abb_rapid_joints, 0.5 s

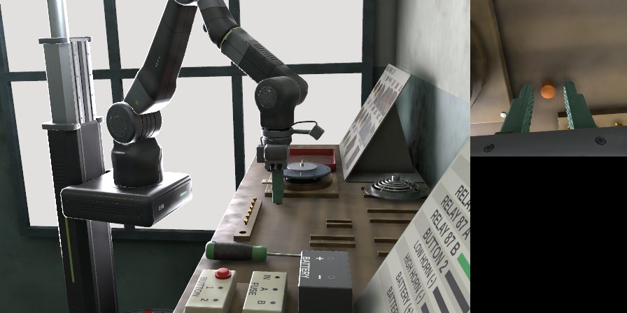R joints 14 42 84 0 54 -27, 546 -185 21, 0 0 -100, 23 -97 0, 32. Torso joints 424. Base. Camera 893 -1253 378, -38 90 -23, 92 38 -4
MoveAbsJ [13.6,42.3,83.5,-0.1,54.2,-26.9], vmax, fine, tool0;
g_MoveTo 32.2;
Set_torso [423.8];
Set_base [0.0,0.0,0.0];

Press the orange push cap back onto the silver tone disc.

MoveAbsJ [13.6,42.7,83.6,-0.1,53.8,-26.8], vmax, fine, tool0;
g_MoveTo 8.2;
Set_base [0.1,-0.1,0.0];
